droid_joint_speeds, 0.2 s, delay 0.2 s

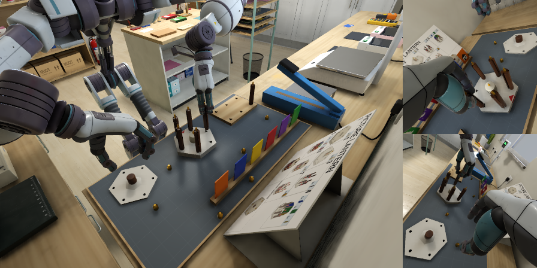R joints 92 57 -52 89 105 -83 -53, 742 -326 214, 0 0 -100, 17 99 0, 62, tips 21 17 153, 30 99 155, 5 99 155. L joints 125 44 -108 121 56 -50 57, 660 23 143, 2 -1 -100, -82 58 -2, 8, tips 22 -42 153, 30 -70 154, 5 -70 154. Torso joints 432. Base. Camera 1161 -437 610, -57 49 -66, 70 71 -7

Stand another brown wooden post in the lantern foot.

[0.00, 0.00, 0.00, 0.01, 0.00, 0.00, 0.00, 0.48, 0.000, 0.000, 0.000, 0.000, 0.000, 0.000, 0.000, 0.000, 0.000, 0.00, 0.02, -0.01, -0.03, 0.11, 0.11, -0.19, 1.00, 0.000, 0.000, 0.000, 0.000, 0.000, 0.000, 0.000, 0.000, 0.000, 0.000, 0.000, 0.000, 0.00]
